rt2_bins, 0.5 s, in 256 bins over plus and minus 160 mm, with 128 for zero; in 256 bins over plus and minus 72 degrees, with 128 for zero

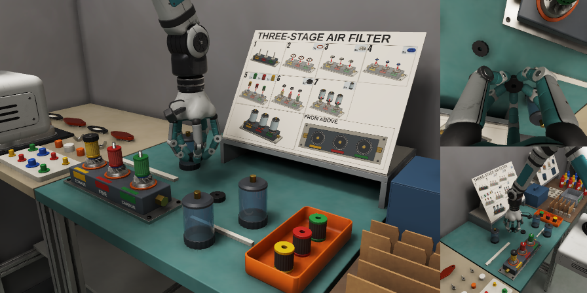R 522 -31 77, 1 0 -100, 60 80 0, 29, tips 0 -22 145, 22 -7 145, 14 19 145, -13 18 146, -21 -7 145. Base. Camera -79 -615 391, 72 61 -33, 64 -77 -3

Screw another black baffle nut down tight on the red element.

0 71 173 170 129 128 233 231 128 128 128 128 128 128 127 128 127 128 128 128 128 128 128 128 128 128
